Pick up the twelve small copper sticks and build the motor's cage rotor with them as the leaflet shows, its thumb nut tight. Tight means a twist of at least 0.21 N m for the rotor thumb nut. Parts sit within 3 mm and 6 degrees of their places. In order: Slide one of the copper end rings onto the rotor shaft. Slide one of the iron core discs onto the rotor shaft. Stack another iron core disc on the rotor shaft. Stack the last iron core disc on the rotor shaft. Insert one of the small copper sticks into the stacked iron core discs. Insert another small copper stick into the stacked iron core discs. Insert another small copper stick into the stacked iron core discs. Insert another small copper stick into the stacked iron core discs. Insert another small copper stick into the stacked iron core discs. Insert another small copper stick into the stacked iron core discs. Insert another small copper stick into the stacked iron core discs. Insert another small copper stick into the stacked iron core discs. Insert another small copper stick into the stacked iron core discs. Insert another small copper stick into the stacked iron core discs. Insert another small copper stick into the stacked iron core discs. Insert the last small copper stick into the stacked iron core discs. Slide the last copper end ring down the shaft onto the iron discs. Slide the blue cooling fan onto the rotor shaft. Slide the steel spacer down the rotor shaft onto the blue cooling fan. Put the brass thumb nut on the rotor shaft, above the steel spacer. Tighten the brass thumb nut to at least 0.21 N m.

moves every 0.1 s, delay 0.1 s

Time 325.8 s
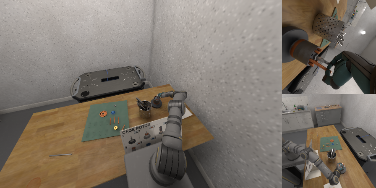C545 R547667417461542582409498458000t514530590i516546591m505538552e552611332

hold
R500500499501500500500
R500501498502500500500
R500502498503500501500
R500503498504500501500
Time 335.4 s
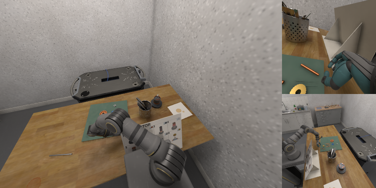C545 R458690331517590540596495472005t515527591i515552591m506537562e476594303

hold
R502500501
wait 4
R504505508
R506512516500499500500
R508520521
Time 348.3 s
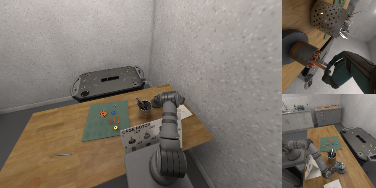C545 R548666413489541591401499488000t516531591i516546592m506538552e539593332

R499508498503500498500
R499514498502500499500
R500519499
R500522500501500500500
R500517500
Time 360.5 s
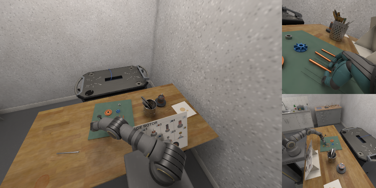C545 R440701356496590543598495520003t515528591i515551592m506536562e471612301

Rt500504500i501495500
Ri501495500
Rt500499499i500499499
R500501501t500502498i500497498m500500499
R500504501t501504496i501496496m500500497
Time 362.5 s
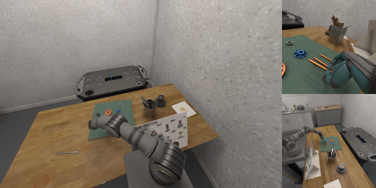C545 R440693356496590544598495520000t515531590i515546592m506537553e471605300

hold
hold
R504488502500499499500
R508477504500497498500
R519468510502492494500
R530466516503488490500
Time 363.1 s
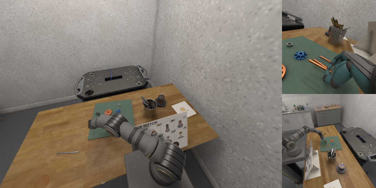C545 R441690357496590544597494521000t515531590i515546592m506537553e472599300

R540466522504485485500
R545466525505483483500
R548466526504482481500
R549465527504483480500
R549464527503484479500
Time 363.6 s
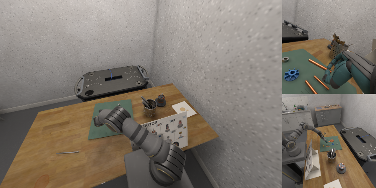C545 R456677365503587549588474540000t515531590i515546592m506537553e477585299

R549464527502485478500e513473494
R549463528501485478500
R549463528501486477500
R548464528500486477500
R548465527500487476500
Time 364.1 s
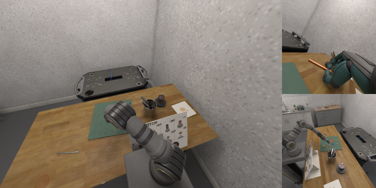C545 R474663376517583553567451555000t515531590i515546592m506537553e483576298

R547465527499487476500
R547466527499488476500
R545467527498488476500
R544469526498489476500
R542471525498489476500
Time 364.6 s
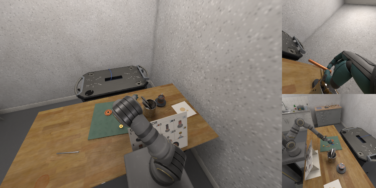C545 R492650386533576556539435565000t515531590i515546592m506537553e489569298

R540474524498488476500
R538477523497488476500
R536481522497488476500
R533485520497487477500
R531489518497486477500
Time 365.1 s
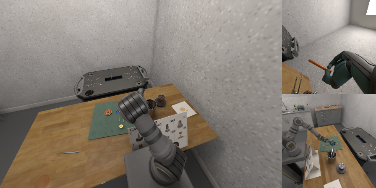C545 R507641395547565560507430571000t515531590i515546592m506537553e493567299

R530494516497485478500
R528498514497484479500
R527503512497483480500
R526507510496482481500
R525512509496481481500
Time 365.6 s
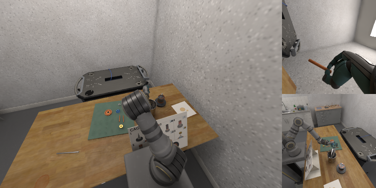C545 R518639401551553568473435571000t515531590i515546592m506537553e496568303

R524514508496481481500
R523517509495481481500
R523517509495482481500
R523517510494483481500
R523516510494483480500e505519521
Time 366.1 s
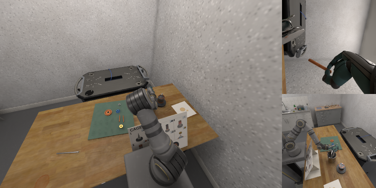C545 R526644405546545576442450564000t515531590i515546592m506537553e498573311

R522514511493484480500
R521512512492484479500
R521510513492485479500
R522508514492485479500
R524506517492484481500
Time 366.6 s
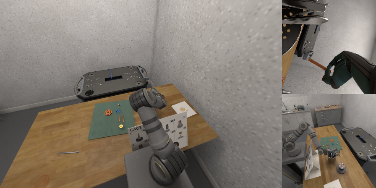C545 R534649409541540582419475553000t515531590i516546592m506537553e501579317

R526505518492482483500
R527511519492482487500
R525519517493484491500
R518527512495489495500t501505498i501495496m500500499
R510529506
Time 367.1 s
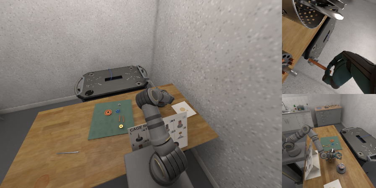C545 R543653416531541586407496535000t515531590i516546592m506537553e509587325

R504523502499497499500
hold
hold
hold
hold
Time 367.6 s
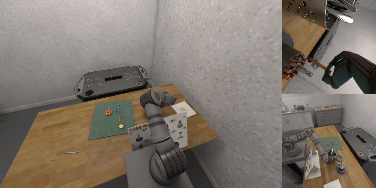C545 R543658423527542587405498530000t515531590i516546591m506537552e510589333

R503501501
R505503502
R505505502
R503506501
R501508500
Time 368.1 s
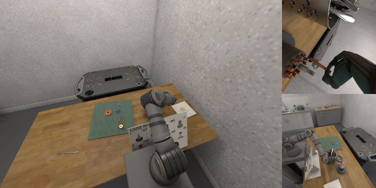C545 R544660423527542587405498530000t515531590i516546591m506537552e511591334

R500510500
R500510500
R500509500
hold
R501503500
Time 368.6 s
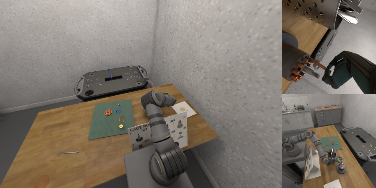C545 R544663423527542587405498530000t515531590i516546591m506537552e511593335

hold
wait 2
R500500500
R500501500
R500502500
R501503500
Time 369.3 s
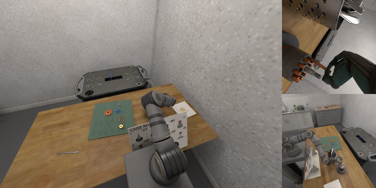C545 R544664423527542587405498530000t515531590i516546591m506537552e511593335

R501503500
R501503500
R500502500
hold
hold
